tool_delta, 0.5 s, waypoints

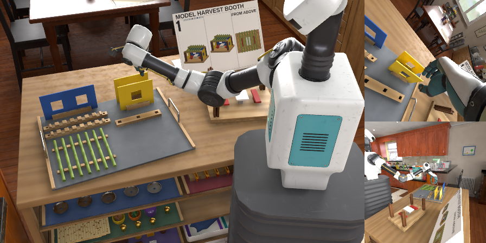R -179 873 1367, 16 98 6, -38 1 92, 26, tips 15 27 124, 21 67 125, 4 67 125, -12 68 122, -28 70 109. Base. Camera 1076, -1 64 77, 100 2 0

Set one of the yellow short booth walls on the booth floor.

R522535556500500501501t500499499i500501500m500500500r500500500l500501500 B500500500
